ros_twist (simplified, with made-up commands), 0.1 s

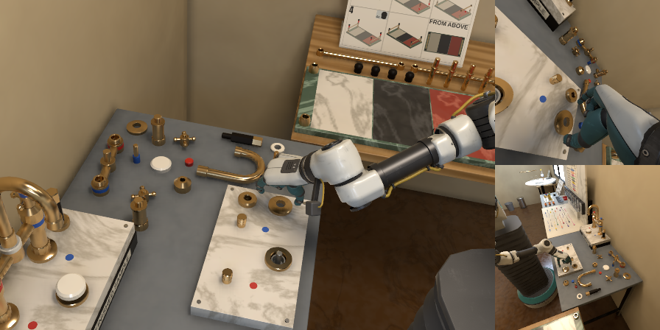R 290 -502 79, -10 -29 -95, 91 -41 2, 47, tips 15 4 125, 15 89 125, 6 43 74, -10 40 66, -21 39 59. Base. Camera 504 299 938, -12 -72 -69, -99 9 8

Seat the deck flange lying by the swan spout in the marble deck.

twist: {linear: {x: 0.001, y: -0.003, z: 0.006}, angular: {x: 0.54, y: -0.23, z: -0.21}}
gripper: {position: 0.047}
thumb: {thumb_x: 0.000, thumb_y: 0.000, thumb_z: 0.000}
index: {index_x: 0.000, index_y: 0.000, index_z: 0.000}
middle: {middle_x: 0.000, middle_y: 0.000, middle_z: 0.000}
ring: {ring_x: 0.000, ring_y: 0.000, ring_z: 0.000}
little: {little_x: 0.000, little_y: 0.000, little_z: 0.000}
cmd_vel: {linear: {x: 0.000, y: 0.000}, angular: {z: 0.00}}
